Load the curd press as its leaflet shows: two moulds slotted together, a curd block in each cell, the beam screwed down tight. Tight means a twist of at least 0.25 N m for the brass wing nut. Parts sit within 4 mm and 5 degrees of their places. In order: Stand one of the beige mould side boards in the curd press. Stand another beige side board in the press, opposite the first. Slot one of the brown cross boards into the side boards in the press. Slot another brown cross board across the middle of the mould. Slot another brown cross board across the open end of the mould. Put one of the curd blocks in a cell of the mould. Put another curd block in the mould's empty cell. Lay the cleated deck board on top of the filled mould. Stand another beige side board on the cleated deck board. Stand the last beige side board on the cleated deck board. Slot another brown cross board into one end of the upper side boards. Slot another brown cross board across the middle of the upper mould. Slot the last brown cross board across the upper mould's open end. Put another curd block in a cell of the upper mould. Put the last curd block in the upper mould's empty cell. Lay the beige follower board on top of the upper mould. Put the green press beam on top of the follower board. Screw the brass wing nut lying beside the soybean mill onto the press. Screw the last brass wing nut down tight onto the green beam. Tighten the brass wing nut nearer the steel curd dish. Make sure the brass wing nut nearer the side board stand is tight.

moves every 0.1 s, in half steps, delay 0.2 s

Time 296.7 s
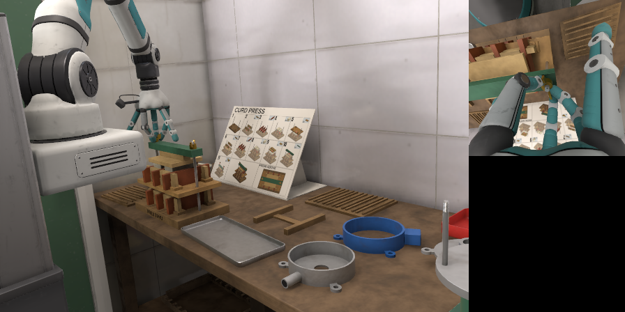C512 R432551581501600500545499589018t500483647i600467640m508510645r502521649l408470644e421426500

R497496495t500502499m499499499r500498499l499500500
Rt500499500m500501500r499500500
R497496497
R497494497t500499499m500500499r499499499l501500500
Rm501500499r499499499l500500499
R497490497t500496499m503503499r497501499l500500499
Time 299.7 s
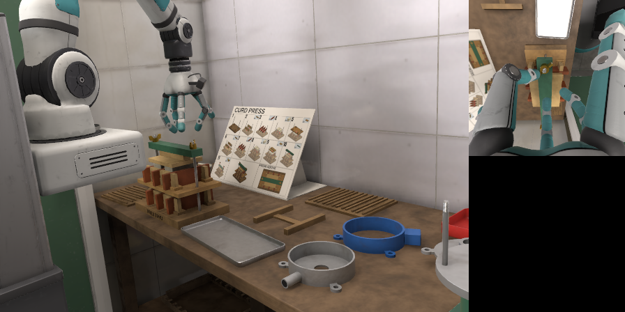C512 R463540537499600500403499524049t500467647i611464631m519526647r481527647l388464629e423414468

hold
Ri501500499
hold
hold
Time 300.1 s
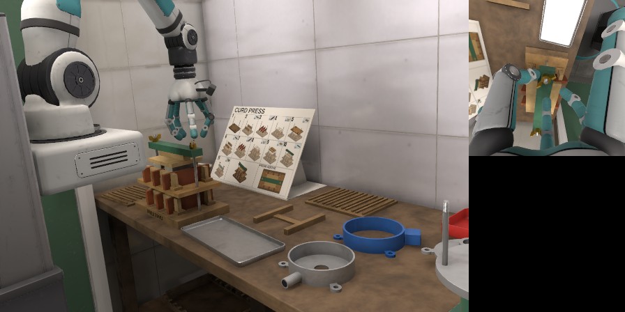C512 R465544536499600501401499514049t500467647i613463629m519526647r481527647l388464629e425415469

R502514499500502500500
R504528499500504500500
R504532499500504500500
R502528499i502499498
hold
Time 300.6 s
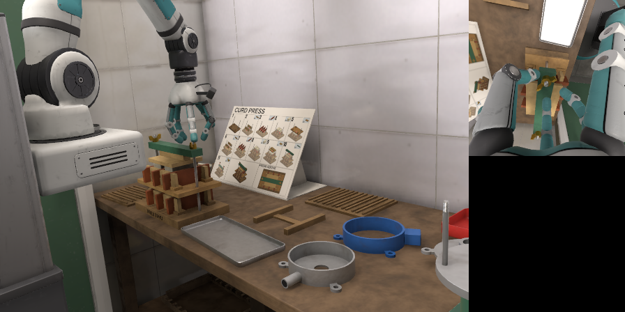C512 R465547536500600500401500516049t500467647i611464631m519526647r481527647l388464629e426415472

R499504496
R499498496
hold
Rt500502500m499498500r501499500
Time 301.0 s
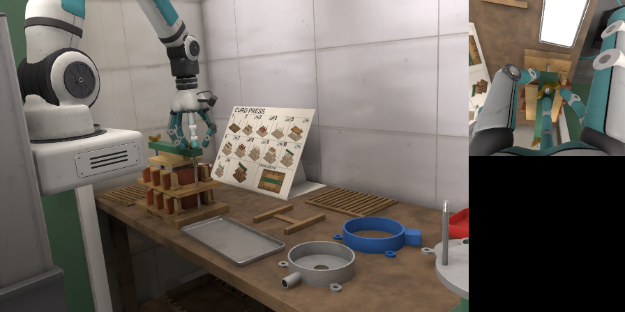C512 R466551536500600500401500517049t500467647i613463629m519526647r481527647l388464629e428416474

R501498498500504500500t500505500m497496500r503496500
R501498498500508500500t500505500m497496500
R501498496500512500500t500505500m497496500r503496500
R499498496500514500500t500505500m497496500r503496500
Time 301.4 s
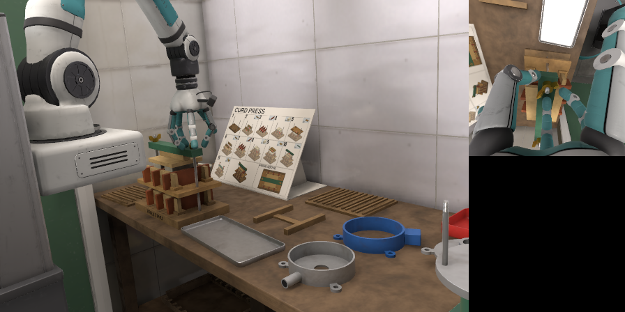C512 R466551536500600500402500519044t500471647i613463629m518524647r482525647l388464629e428416474

R499500496500516500500t500505500m497495500r503496500
R501500498500516500500t500505500m497495500r503496500
R501498498500520500500t500505500m496495500r503496500
R501498498500528500500t500505500m496495500r503496500
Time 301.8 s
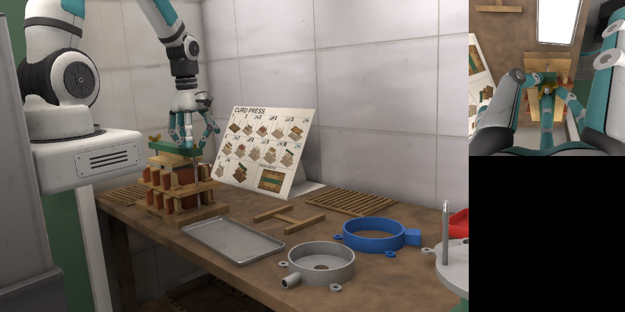C512 R466551536500600500404500529032t500477647i613463629m514519647r485520647l388464629e428416474

R499498496500552500500t500505500m500500499r503496500
R501498496500576500500t500505500r503496500
R501498498500588500500t500505500r503496500
R501498498500592500500t500505500r500498499
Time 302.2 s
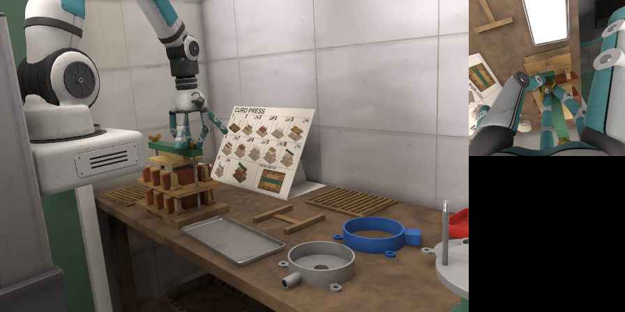C512 R466551536500600500414500551022t500482647i613463629m511515647r488516647l388464629e428416474

R501500496500594500500t500506496i499500501m497496498r501492496l500500501
R501500496502592501500t500516490i497501503m492489494r505484492l503501503
R501500498502592501500t500524483i494502506m487483489r509477486l506502505
R502498499500590500500t500525482i493503507m488485489r507475485l506502505
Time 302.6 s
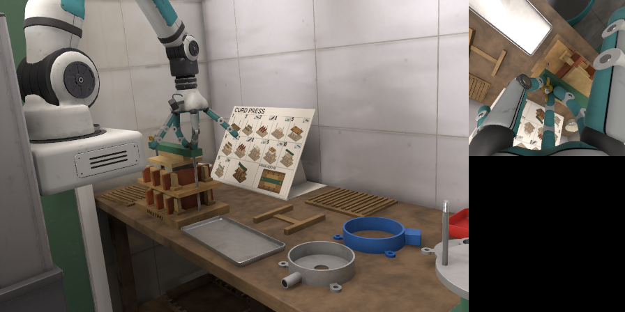C512 R466551536500600500474500597020t500485647i613463629m511515645r495520647l387463629e428416474

R501496498500578500500t500525482i493503506r502473487l506502505
R499496498502562501500i493502506m486488489r499473488l506502505
R499498498500478500500r497473489l506502504
R501498498500454500500i497501502l506502504
